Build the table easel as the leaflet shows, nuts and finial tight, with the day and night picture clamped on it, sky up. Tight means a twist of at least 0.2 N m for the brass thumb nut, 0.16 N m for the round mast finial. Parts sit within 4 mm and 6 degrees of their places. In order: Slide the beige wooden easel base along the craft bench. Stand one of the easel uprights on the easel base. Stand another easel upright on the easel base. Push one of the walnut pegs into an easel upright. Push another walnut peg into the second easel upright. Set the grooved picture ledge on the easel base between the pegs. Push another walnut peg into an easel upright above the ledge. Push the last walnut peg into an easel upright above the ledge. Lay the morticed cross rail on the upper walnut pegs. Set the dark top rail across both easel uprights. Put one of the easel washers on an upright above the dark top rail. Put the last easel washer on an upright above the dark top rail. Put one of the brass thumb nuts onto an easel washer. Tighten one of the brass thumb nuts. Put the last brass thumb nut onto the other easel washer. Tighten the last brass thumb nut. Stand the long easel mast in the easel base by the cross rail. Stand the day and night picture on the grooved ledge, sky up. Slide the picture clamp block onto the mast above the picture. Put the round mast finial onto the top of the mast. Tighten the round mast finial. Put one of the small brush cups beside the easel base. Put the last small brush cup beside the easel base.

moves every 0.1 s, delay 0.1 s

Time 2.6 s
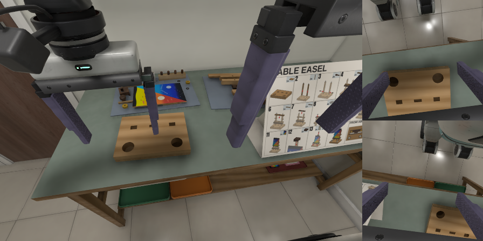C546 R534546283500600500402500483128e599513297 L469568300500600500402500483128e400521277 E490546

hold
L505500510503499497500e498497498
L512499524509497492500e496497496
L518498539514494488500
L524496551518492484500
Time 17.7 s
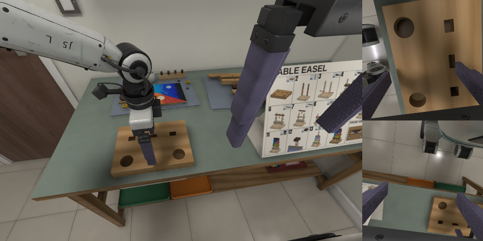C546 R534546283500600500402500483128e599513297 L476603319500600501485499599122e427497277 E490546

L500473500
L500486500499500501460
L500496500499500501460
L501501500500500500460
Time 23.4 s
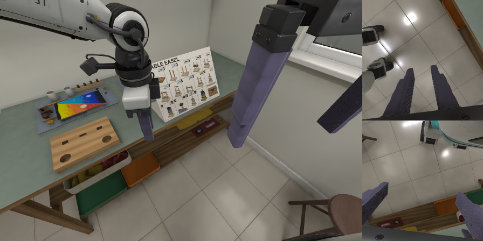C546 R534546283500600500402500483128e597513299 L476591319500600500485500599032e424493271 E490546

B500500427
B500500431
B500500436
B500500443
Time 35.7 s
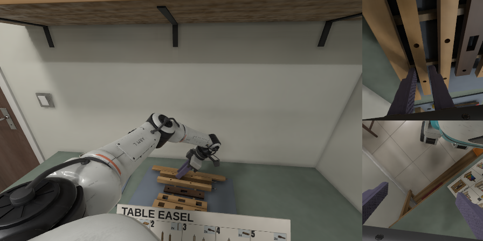C525 R562553221500600500443500582128e602521168 L496651398444582512479499402018e482559350 E555525

hold
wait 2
L500488500
L500476500
L497466500501499499500
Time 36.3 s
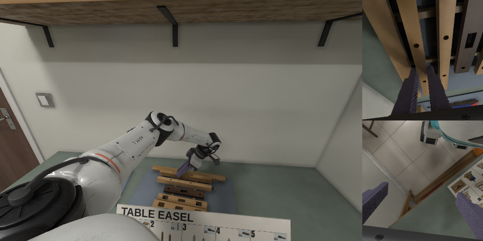C525 R562553221500600500443500582128e602521167 L496648398444582512479500402017e481558351 E555525

L491463500503497498500
L473471499510490494500e448480507
L456483499516483489500e424488503
L446491499519480486500e416496495
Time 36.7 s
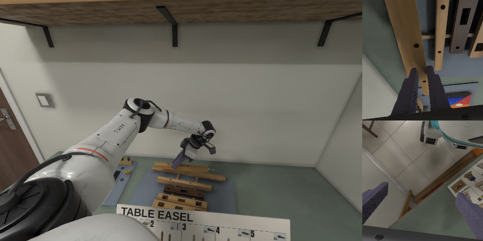C525 R562553221500600500443500582128e601521168 L487635398449584516489512401017e467548354 E555525

L445495498520479485500e417502484
L446496495520478485500
L445496492519477484500
L445495489518477484500
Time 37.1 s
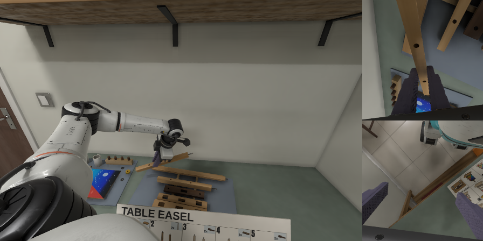C525 R562553221500600500443500582128e602521168 L464632397462588529526540412017e429549347 E555525

L446495485516476484500
L447495481515475483500
L448495478514475483500e452525432
L448495476514475484500e463525429
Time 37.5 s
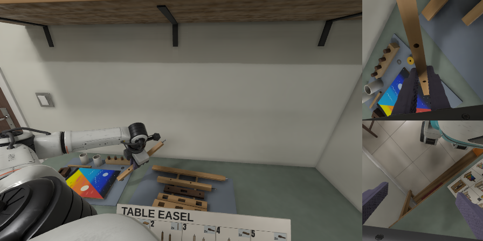C525 R562553221500600500443500582128e602521168 L440629390474588539566546441017e400559324 E555525

L448495475513474486500e473521429
L447495474512472488500e480505436
L447495473511470490500e484483447
L446494473510469493500e488468459
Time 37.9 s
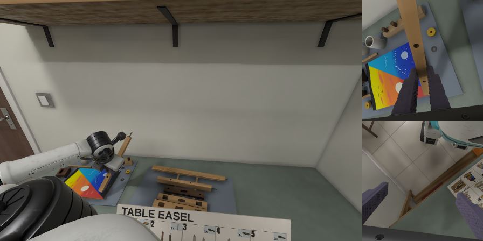C525 R562553221500600500443500582128e602521168 L417627379474585546591537483017e387567293 E555525

L446494473509469495500e492460468
Re500500501 L450495473508470497500e497445482
L455495474507472498500e502431496
L457494472508472499500e511426508
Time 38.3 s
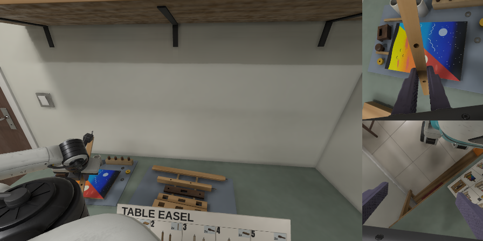C525 R562553221500600500443500582128e602521168 L395625367460581542591529530017e384548279 E555525

L456494467510471501500e517431513
L454494462512470503500e520444515
L454493458513469504500e518461513
L455493456514469505500e512477509
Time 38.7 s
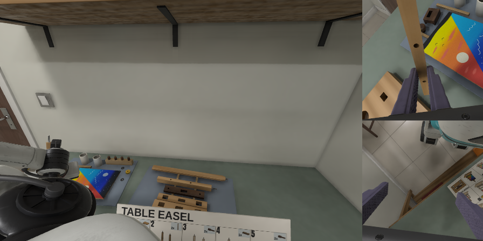C525 R562553221500600500443500582128e602521168 L375622352442574534568522570017e390519283 E555525

L457493454514469506500e507487506
L460495453514470507500e504494508
L462498454514471508500e503497514
L469505463511477507500e500505518
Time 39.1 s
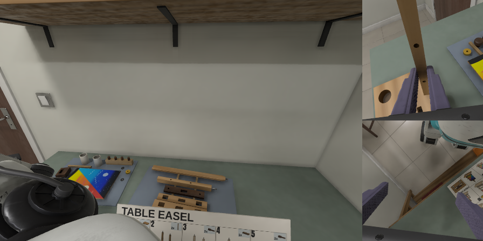C525 R562553221500600500443500582128e602521168 L357620331423562517528508596017e394512285 E555525

L482515478506486504500e496513516
L494518491503494501500e494517511
L499510498
hold
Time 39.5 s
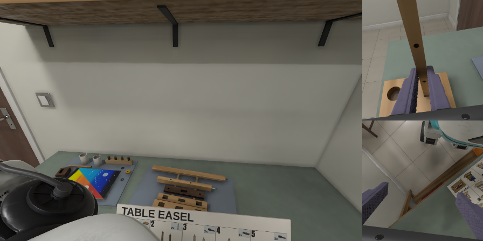C525 R562553221500600500443500582128e602521168 L350625323418557508510500599017e393517291 E555525

hold
hold
L500501500
L500502499500499500500
L500503499
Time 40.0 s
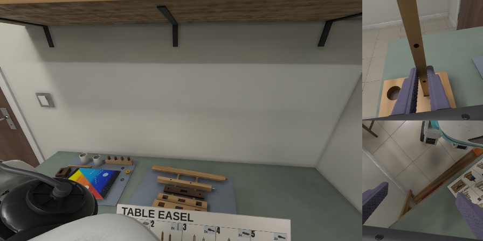C525 R562553221500600500443500582128e602521168 L350626323418557508510500599017e392517292 E555525

L500504500
L500505500
L500505500
L501505500
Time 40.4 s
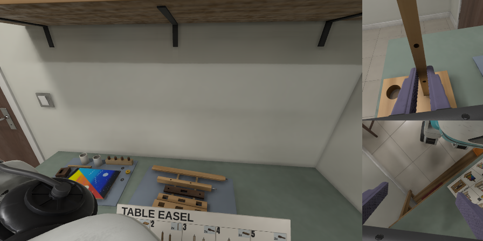C525 R562553221500600500443500582128e602521168 L350627323418557508510500600017e392519293 E555525

L501505500
L500505500
L500505500
L500505500
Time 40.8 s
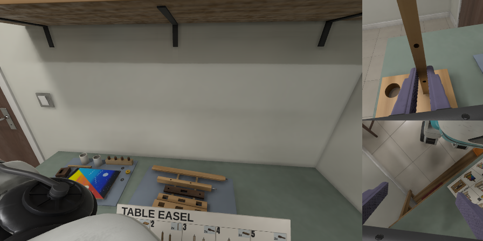C525 R562553221500600500443500582128e602521168 L350630323418557508510500600017e391521294 E555525

L500505500
L500505500
L500505499
L500505499
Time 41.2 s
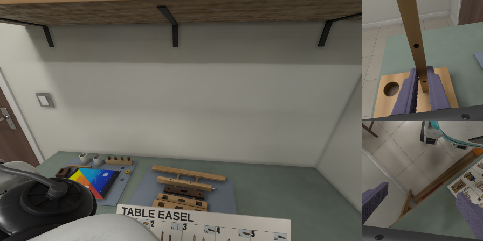C525 R562553221500600500443500582128e602521168 L350632323418557508510500600017e391523295 E555525

L500505500
L500505500
L500505500
L500504500
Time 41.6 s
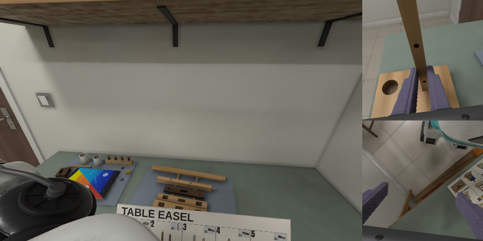C525 R562553221500600500443500582128e602521168 L350634323418557508510500600017e390525296 E555525

hold
hold
L500501500500500500500
hold
hold
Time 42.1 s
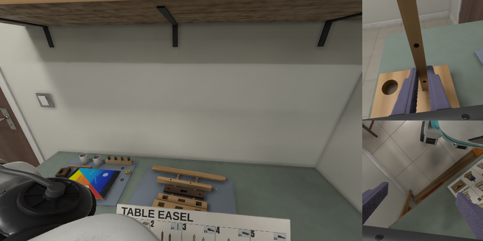C525 R562553221500600500443500582128e602521168 L350635323418556508510500600017e390526297 E555525

hold
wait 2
L500501500500500499515
L501501500500500499511
hold
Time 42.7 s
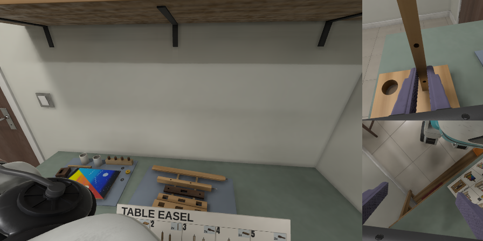C525 R562553221500600500443500582128e602521168 L349635323418557508510500600017e390526296 E555525

hold
hold
hold
hold
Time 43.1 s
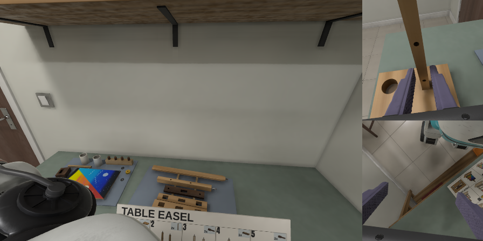C525 R562553221500600500443500582128e602521168 L350635323418557508510500600028e390526297 E555525

hold
hold
hold
L501499500
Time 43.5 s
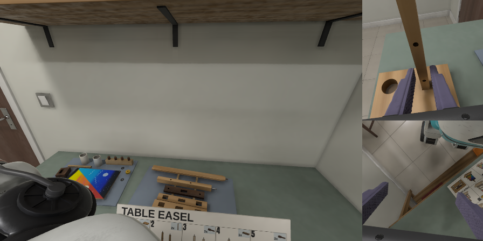C525 R562553221500600500443500582128e602521168 L350635323418557508510500600028e390526296 E555525

L510493499
L519487498
L524483497
L524482500499500501504
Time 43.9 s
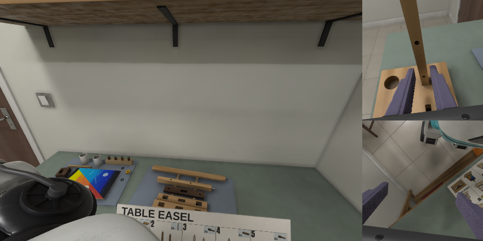C525 R562553221500600500443500582128e602521168 L356631322418557508510500600028e391524296 E555525

L520482514496500503500
L516483530494501506500
L511489545493502509497
L509497555492502510500
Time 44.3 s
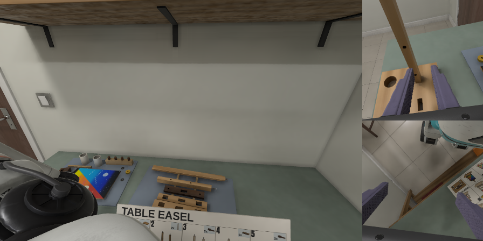C525 R562553221500600500443500582128e602521168 L364623331415552506511507599032e393522300 E555525

L516503557494502509500
L524506555497502508507
L532507551498503507500e521534541
L537507548499503505500e524532536
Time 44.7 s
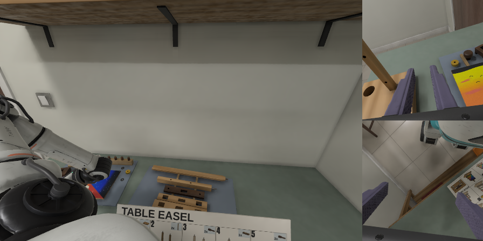C525 R562553221500600500443500582128e602521168 L372625355409541504511516598029e399534321 E555525

L541507544501502504500e528529534
L545508539501502503500
L549508536502502502500
L551507533502502502500
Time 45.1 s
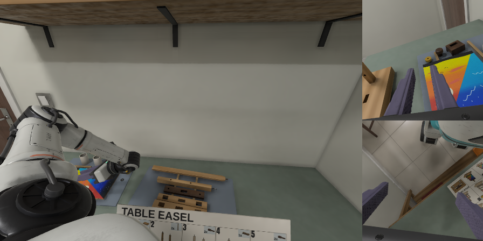C525 R562553221500600500443500582128e602521168 L391628374407536506513517598029e412548336 E555525

L553507529502502501500
L555507525502502500500
L556507522503502499500
L558507519503501498500
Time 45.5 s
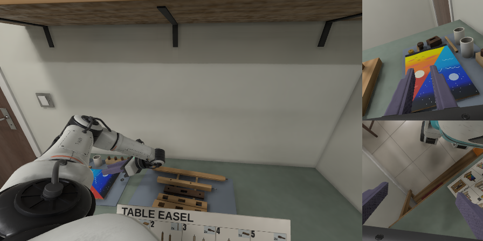C525 R562553221500600500443500582128e602521168 L415631386407535509515514598029e428558346 E555525

L559506515503501498500
L560506512503502497500e546513509
L560505509503502496500
L561505506502501496500
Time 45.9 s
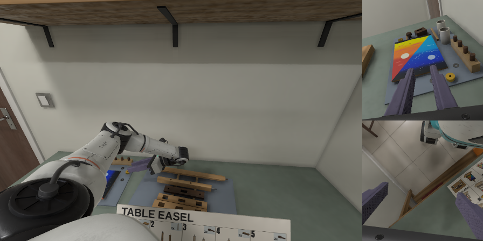C525 R562553221500600500443500582128e602521168 L441634392408538512516509598029e448566351 E555525

L561506503502501496500e548508499
L561506500502501495500e549505497
L561505496502501494500
L561506493501501494500
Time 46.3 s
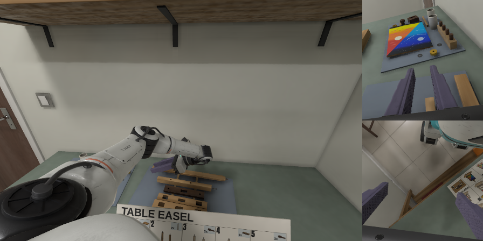C525 R562553221500600500443500582128e602521168 L468636393411544513518506598029e469569351 E555525

L560507491501502494500
L560509488501502493500
L558511487501501492500
L550513487501501493500
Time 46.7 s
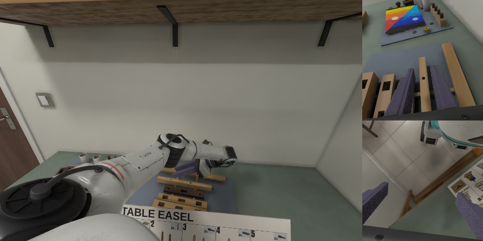C525 R562553221500600500443500582128e602521168 L495639389416552515520502598029e490573344 E555525

L525516493501501495500
L500517500
L491511503500501499500
hold
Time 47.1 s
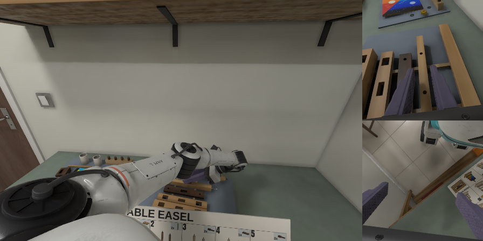C525 R562553221500600500443500582128e602521168 L503646386419557517520500598029e501576338 E555525

hold
hold
L490509503
L481517505
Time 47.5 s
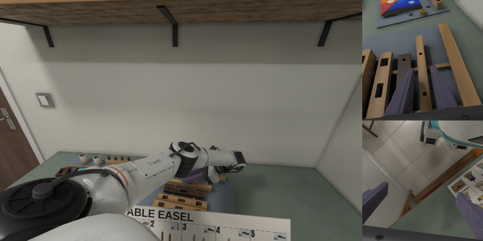C525 R562553221500600500443500582128e602521168 L503646387420557517521500598029e499576339 E555525

L478517505
L482513504500500499500
L489508502
hold
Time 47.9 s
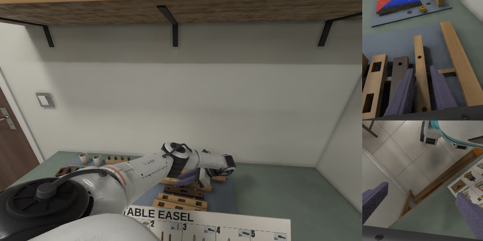C525 R562553221500600500443500582128e602521168 L494653388420558517521500598029e493578341 E555525

hold
L500500500500499500471
hold
hold
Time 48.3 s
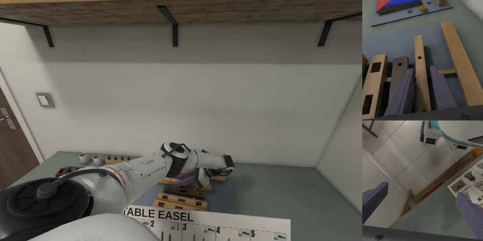C525 R562553221500600500443500582128e602521168 L494653388420558516520500598029e492579341 E555525

hold
hold
hold
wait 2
L500489500
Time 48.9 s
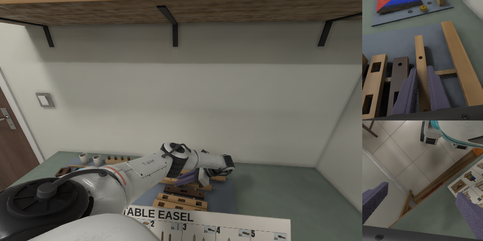C525 R562553221500600500443500582128e602521168 L494653388420558516520500598017e492579341 E555525

L500477500
L497467499
L492466494497499498500
L477478483492497494500
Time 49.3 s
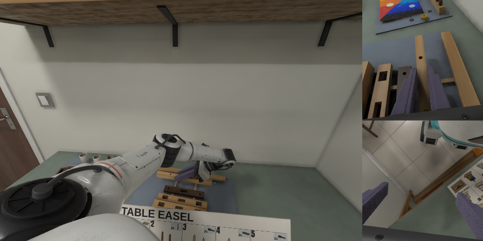C525 R562553221500600500443500582128e602521168 L493643388421559517521500598017e487573346 E555525

L461494471486495491500e440479517
L452503464483495489500e433480511
L451506462482495487500
L450504463483495485500
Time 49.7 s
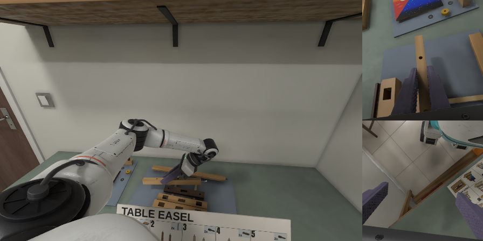C525 R562553221500600500443500582128e602521168 L476640375430572500518517597017e462564352 E555525

L450498465484495484500
L451491468485496483500
L452484471487498483500
L453476476489500482500
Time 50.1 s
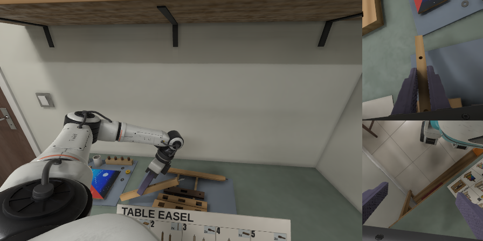C525 R562553221500600500443500582128e602521168 L455638361450584480519533592017e429555347 E555525

L455469482492501482500
L460461488495503483500
L464455492497506486500
L471449497500510489500
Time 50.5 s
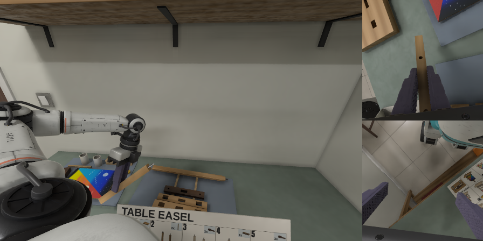C525 R562553221500600500443500582128e602521168 L436623354473592473532535588017e403542326 E555525

L479445502502513491500e483478466
L490442504503517496500e495466478
L501441505504521501500e506457488
L515445505505525505500e515454497
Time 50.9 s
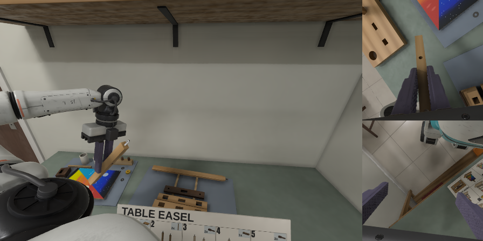C525 R562553221500600500443500582128e602521168 L429598354478596482555527579017e394532311 E555525

L526451504504528508500e524454505
L535460501501529511500e533456514
L542468498499531514500e541460520
L545477496497532516500e545470528
